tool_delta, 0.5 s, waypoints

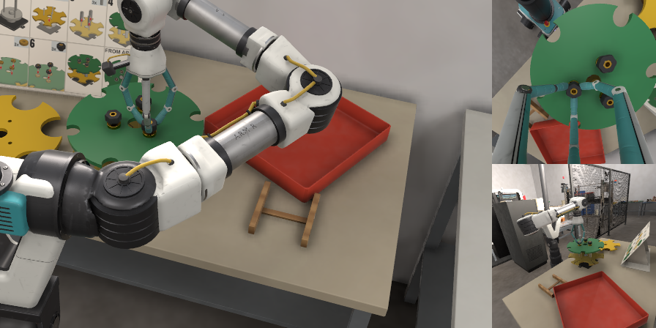R -145 940 1114, 0 100 0, -6 0 100, 25, tips 0 -19 197, 16 10 198, -16 9 198. Base. Camera 1140, 5 68 73, 100 -7 0

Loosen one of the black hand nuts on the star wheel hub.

R500499500500500412502t500498500i501500501m498501500 B500500500
